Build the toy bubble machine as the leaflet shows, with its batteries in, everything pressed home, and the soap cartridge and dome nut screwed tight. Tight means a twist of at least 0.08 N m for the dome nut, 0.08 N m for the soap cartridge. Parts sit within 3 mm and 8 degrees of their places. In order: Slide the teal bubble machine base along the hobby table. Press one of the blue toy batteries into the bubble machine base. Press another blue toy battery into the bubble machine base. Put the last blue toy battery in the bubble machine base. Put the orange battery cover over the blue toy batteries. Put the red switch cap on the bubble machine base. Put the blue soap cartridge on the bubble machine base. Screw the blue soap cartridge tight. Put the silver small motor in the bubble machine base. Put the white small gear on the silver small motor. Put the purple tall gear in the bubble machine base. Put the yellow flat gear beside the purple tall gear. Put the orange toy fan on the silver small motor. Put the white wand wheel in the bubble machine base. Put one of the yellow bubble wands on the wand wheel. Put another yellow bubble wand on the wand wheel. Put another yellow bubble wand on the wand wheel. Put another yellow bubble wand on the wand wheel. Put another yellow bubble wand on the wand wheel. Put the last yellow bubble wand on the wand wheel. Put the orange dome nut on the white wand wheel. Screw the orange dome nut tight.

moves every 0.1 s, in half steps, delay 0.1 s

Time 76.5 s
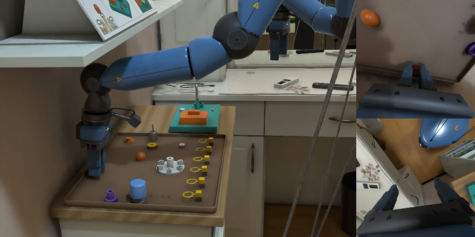C521 R584589632500600500452500412094e619551563 L443621480488599502486500401021e527541472

L552484541
L574484559
L586482571
L589480579
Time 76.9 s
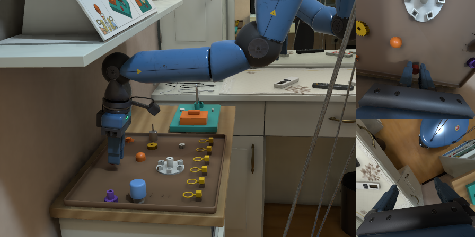C521 R584589632500600500452500412094e619551563 L456617490488599501486500401021e538546474

L586476582
L582472588502500499500
L579468593
L578468596
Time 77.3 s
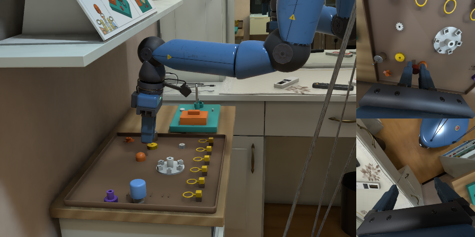C521 R584589632500600500452500412094e619551563 L477610512487599501486500401021e556550475

L575470599
L570472603
L568476603
L567484606
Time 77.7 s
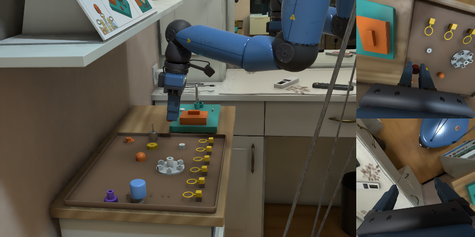C521 R584589632500600500452500412094e619551563 L493604533487599501486500401021e558550478

L567492608
L567504606
L568516603
L569524601
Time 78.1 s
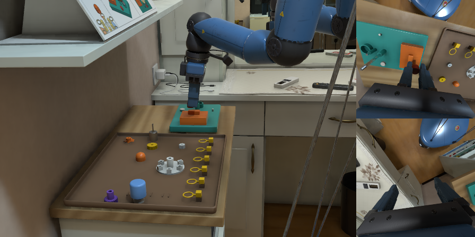C521 R584589632500600500452500412094e619551563 L505605553487599501486499401021e557549484

L568528597
L556528582
L543526561
L526524538
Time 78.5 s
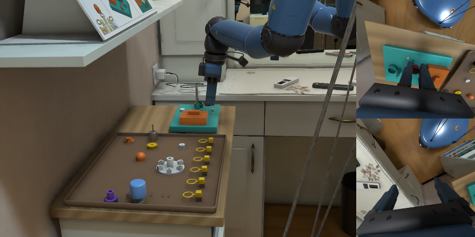C521 R584589632500600500452500412094e619551563 L519611573488599501486500401021e556545499

L513522519
hold
L501502502
L500500500
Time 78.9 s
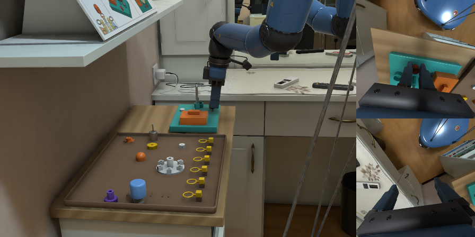C521 R584589632500600500452500412094e619551563 L521614576488599502486500401021e556544501

hold
hold
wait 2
L500504500
L501508502
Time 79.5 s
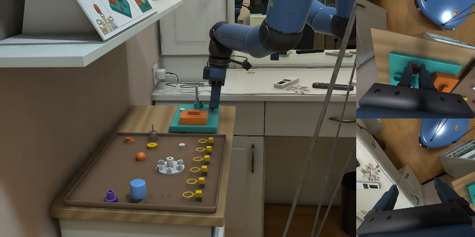C521 R584589632500600500452500412094e619551563 L521614576488599502486500401021e556544501

L501510502
L503510501
L500510500
hold
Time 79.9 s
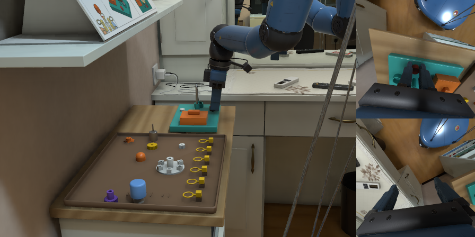C521 R584589632500600500452500412094e619551563 L521617576488599502486500401021e556544501

hold
hold
L500504500
L500510500
L501516502
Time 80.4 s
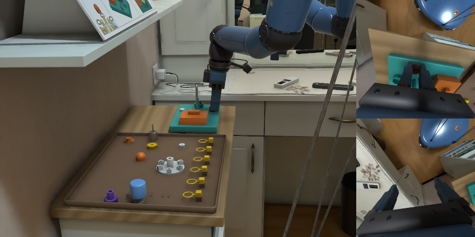C521 R584589632500600500452500412094e619551563 L521617576488599502486500401021e556544501

L501520502
hold
hold
hold
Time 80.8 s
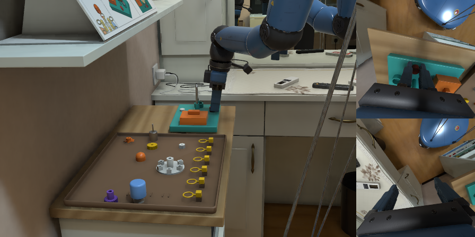C521 R585588631500600500452500412094e619551563 L521617576487599502486500401021e556544502

L501510502499502498509
L501504502
L501502502
L501500502
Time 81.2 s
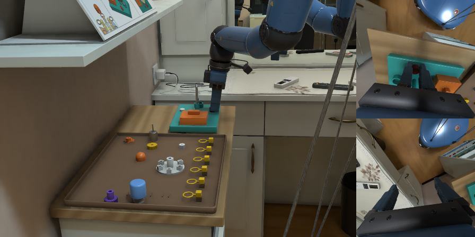C521 R584589632500600500452500412094e619551563 L521617576487599502486500401021e556544502

L501496502502500499509
L501490502
hold
L501492502500500500509
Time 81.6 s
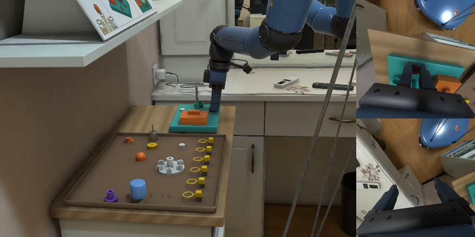C521 R584589632500600500452500412094e619551563 L521617576488599502486500401022e556544501

hold
hold
hold
hold
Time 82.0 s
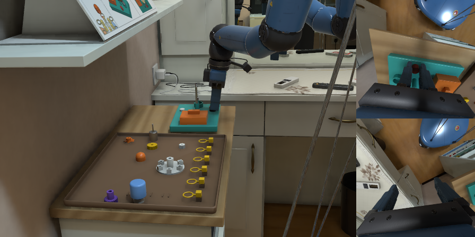C521 R584589632500600500452500412094e619551563 L521616576488599502486500401022e556544501

hold
hold
L500498500501500502515
L500498500501500502505
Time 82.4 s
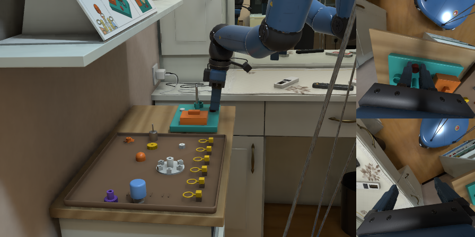C521 R584589632500600500452500412094e619551563 L521616576488599502486500401022e556544501

L500498500500500500500
hold
hold
L501492497
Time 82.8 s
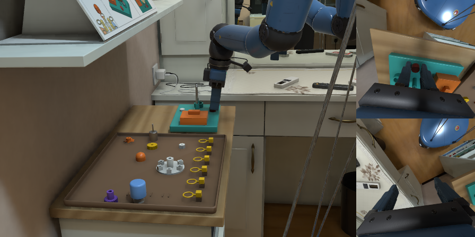C521 R584589632500600500452500412094e619551563 L521616576488599502486500401027e556544501

L501480496500498500522
L500476481500494500500
L499480462500490500500
L495482438499482498500
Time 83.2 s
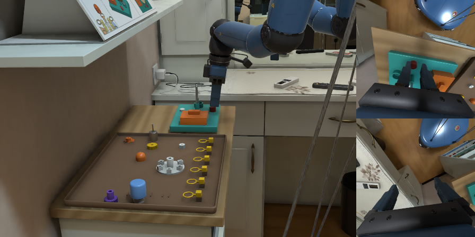C521 R584589632500600500452500412094e619551563 L521612574488599502489500401032e557545499

L488482411499474498500
L476484394499466498500
L467488387499462498500
L460494385499460498500
